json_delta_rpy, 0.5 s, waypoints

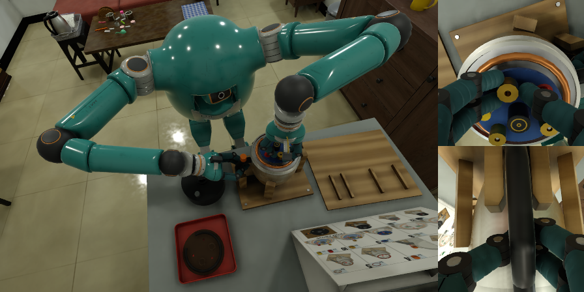R 430 36 131, 1 84 -54, -100 1 0, 0, tips 0 3 143, 12 11 147, -12 5 145. L 455 135 221, -1 0 -100, -34 -94 0, 13, tips 0 15 145, 12 -14 147, -12 -15 146. Base. Camera 745 -34 784, -54 1 -84, 19 97 -11

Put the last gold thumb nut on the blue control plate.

{"right": {"position": {"x": 0.9, "y": -3.5, "z": 0.5}, "thumb": {"thumb_x": 0.0, "thumb_y": 3.3, "thumb_z": -2.2}, "index": {"index_x": 0.0, "index_y": -5.5, "index_z": -2.2}, "middle": {"middle_x": 0.0, "middle_y": -9.6, "middle_z": -4.8}}, "left": {"position": {"x": -0.1, "y": -0.7, "z": 16.0}, "rotation": {"roll": 0.4, "pitch": 0.3, "yaw": 10.7}, "grip": 0.06, "thumb": {"thumb_x": 0.0, "thumb_y": -3.8, "thumb_z": 1.1}, "index": {"index_x": 0.0, "index_y": 0.1, "index_z": -0.1}, "middle": {"middle_x": 0.0, "middle_y": 5.1, "middle_z": 0.5}}}
